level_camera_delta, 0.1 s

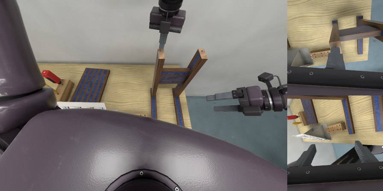R 279 357 135, -68 71 17, 69 70 -18, 90. L 78 279 374, 0 100 1, 97 0 -25, 0. Base. Camera 728, 0 90 43, 100 0 0

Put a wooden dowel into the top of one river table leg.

R490545525498500491460 L481485498498500494500 B500500500
